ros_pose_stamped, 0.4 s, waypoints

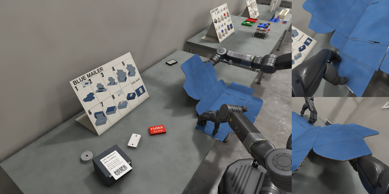R 617 -130 825, 14 44 -89, 27 85 46, 29, tips 56 104 74, 27 144 97, 4 153 102, -18 145 97, -40 123 85. L 389 255 797, 1 0 -100, -87 50 -1, 64, tips 15 -7 124, 21 -86 126, 4 -86 125, -12 -88 122, -27 -88 110. Base. Camera 198 1049 1550, 48 -64 -60, -79 -61 1
right_pose: {position: {x: 0.6167, y: -0.1296, z: 0.8253}, orientation: {x: 0.147, y: 0.961, z: 0.232, w: 0.036}}
right_gripper: {position: 0.0293}
right_thumb: {thumb_x: 0.0555, thumb_y: 0.1040, thumb_z: 0.0743}
right_index: {index_x: 0.0266, index_y: 0.1435, index_z: 0.0966}
right_middle: {middle_x: 0.0043, middle_y: 0.1531, middle_z: 0.1020}
right_ring: {ring_x: -0.0178, ring_y: 0.1450, ring_z: 0.0973}
right_little: {little_x: -0.0397, little_y: 0.1230, little_z: 0.0850}
left_pose: {position: {x: 0.3886, y: 0.2555, z: 0.7973}, orientation: {x: -0.499, y: 0.866, z: -0.001, w: 0.004}}
left_gripper: {position: 0.0641}
left_thumb: {thumb_x: 0.0145, thumb_y: -0.0067, thumb_z: 0.1245}
left_index: {index_x: 0.0206, index_y: -0.0858, index_z: 0.1258}
left_middle: {middle_x: 0.0040, middle_y: -0.0859, middle_z: 0.1253}
left_ring: {ring_x: -0.0124, ring_y: -0.0876, ring_z: 0.1216}
left_little: {little_x: -0.0273, little_y: -0.0881, little_z: 0.1095}
base: {forward: 0.0000, left: 0.0000, turn_left: 0.000}

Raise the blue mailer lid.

right_pose: {position: {x: 0.5897, y: -0.1240, z: 0.8540}, orientation: {x: 0.116, y: 0.967, z: 0.226, w: 0.028}}
right_gripper: {position: 0.0294}
right_index: {index_x: 0.0267, index_y: 0.1438, index_z: 0.0964}
right_middle: {middle_x: 0.0043, middle_y: 0.1532, middle_z: 0.1019}
right_ring: {ring_x: -0.0177, ring_y: 0.1451, ring_z: 0.0971}
left_pose: {position: {x: 0.3859, y: 0.2568, z: 0.7848}, orientation: {x: -0.500, y: 0.866, z: 0.011, w: -0.006}}
left_gripper: {position: 0.0692}
left_thumb: {thumb_x: 0.0165, thumb_y: -0.0077, thumb_z: 0.1245}
left_index: {index_x: 0.0226, index_y: -0.0916, index_z: 0.1250}
left_middle: {middle_x: 0.0030, middle_y: -0.0928, middle_z: 0.1264}
left_ring: {ring_x: -0.0124, ring_y: -0.0870, ring_z: 0.1216}
left_little: {little_x: -0.0276, little_y: -0.0898, little_z: 0.1098}
base: {forward: 0.0000, left: -0.0001, turn_left: 0.000}
